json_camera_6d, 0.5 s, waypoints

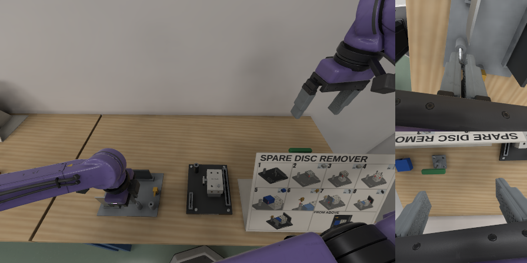R 297 -55 411, 0 65 76, -99 11 -9, 94. L -217 222 544, 0 65 76, 1 -76 65, 9. Base. Camera 659, 0 -65 -76
{"right": {"position": [0.297, -0.055, 0.411], "rotation": [0.143, 0.753, -0.643, -0.990, 0.108, -0.094], "gripper": 0.094}, "left": {"position": [-0.217, 0.222, 0.544], "rotation": [-1.000, -0.006, 0.005, 0.008, -0.758, 0.652], "gripper": 0.009}, "base": [0.000, 0.000, 0.000]}

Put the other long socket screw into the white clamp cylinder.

{"right": {"position": [0.297, -0.055, 0.411], "rotation": [0.143, 0.753, -0.643, -0.990, 0.108, -0.094], "gripper": 0.094}, "left": {"position": [-0.214, 0.181, 0.501], "rotation": [-1.000, -0.007, 0.004, 0.008, -0.758, 0.652], "gripper": 0.000}, "base": [0.000, 0.000, 0.000]}
